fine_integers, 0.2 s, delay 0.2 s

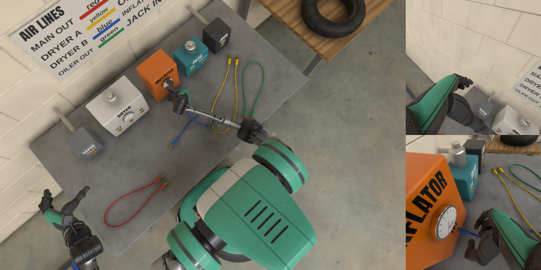R 592 -169 72, 55 28 -79, -2 -94 -35, 14, tips 17 26 107, 17 68 108, 6 44 74, -10 40 67, -21 39 59. L 422 360 490, 62 -47 -62, -60 -80 2, 96, tips 15 12 123, 21 -106 124, 4 -106 125, -13 -107 122, -28 -104 102. Base. Camera 120 87 1347, 17 -17 -97, -68 -74 1
59227,-16893,7182,-26850,1672,-7967,1434,1730,2633,10711,1714,6782,10760,633,4351,7373,-1010,4009,6669,-2149,3914,5888,42153,36003,48970,24692,-8056,11849,9600,1504,1197,12309,2112,-10564,12424,397,-10618,12530,-1256,-10691,12154,-2814,-10439,10221,0,0,0

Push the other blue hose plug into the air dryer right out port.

53376,-13189,8311,-26149,-6081,-6779,1315,1706,2647,10679,1734,6647,10833,633,4333,7361,-1019,3978,6641,-2121,3928,5943,42110,35968,49007,24701,-8058,11856,9600,1502,1196,12310,2112,-10563,12425,397,-10616,12531,-1257,-10692,12153,-2814,-10438,10221,19,-2,2
